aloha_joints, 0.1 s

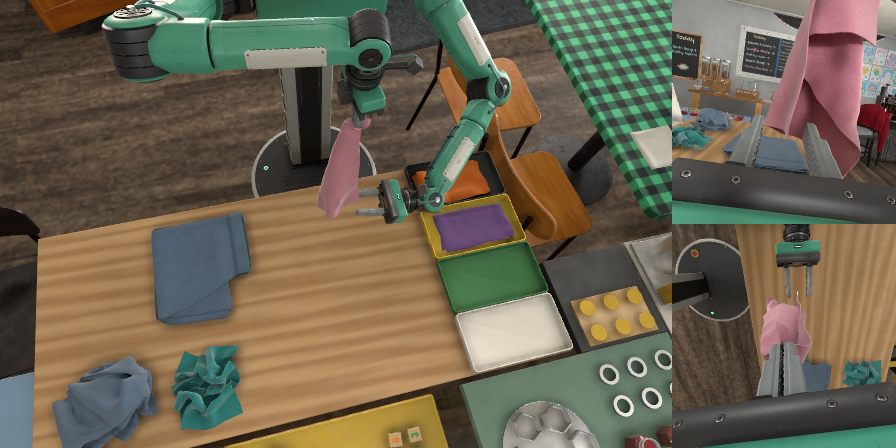R joints 119 21 -94 100 -63 92 -16, 499 -14 532, 0 0 -100, 100 8 0, 2. L joints 38 33 -67 84 -11 53 -119, 541 0 229, -4 -97 26, -100 4 0, 42. Torso joints 779. Base. Camera 1039 -225 1293, -39 13 -91, 25 97 3
[0.666, 0.571, -1.168, 1.463, -0.195, 0.926, -2.082, 0.39, 2.072, 0.363, -1.635, 1.751, -1.096, 1.605, -0.272, 0.02, 0.779, 0.000, 0.000, 0.000]

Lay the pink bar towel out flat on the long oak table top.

[0.664, 0.558, -1.167, 1.478, -0.200, 0.894, -2.081, 0.39, 2.073, 0.363, -1.635, 1.750, -1.096, 1.605, -0.271, 0.03, 0.779, 0.000, 0.000, 0.000]
